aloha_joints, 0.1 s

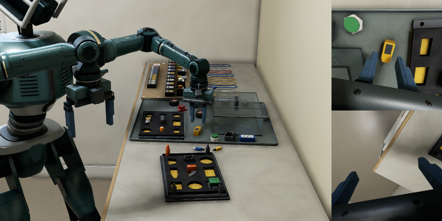R joints 111 22 -91 87 -71 97 -114, 465 -64 269, 0 0 -100, 0 100 0, 110. L joints 90 103 -100 107 87 -80 123, 295 537 66, 0 0 -100, -87 -49 -1, 33. Torso joints 355. Base. Camera 1443 -708 772, -68 63 -37, 68 73 0
[1.573, 1.801, -1.752, 1.862, 1.514, -1.395, 2.152, 0.30, 1.930, 0.386, -1.597, 1.518, -1.243, 1.695, -1.993, 1.00, 0.355, 0.000, 0.000, 0.000]

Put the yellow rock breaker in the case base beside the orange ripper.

[1.570, 1.801, -1.752, 1.860, 1.514, -1.394, 2.160, 0.30, 1.929, 0.387, -1.597, 1.517, -1.243, 1.695, -1.994, 1.00, 0.355, 0.000, 0.000, 0.000]
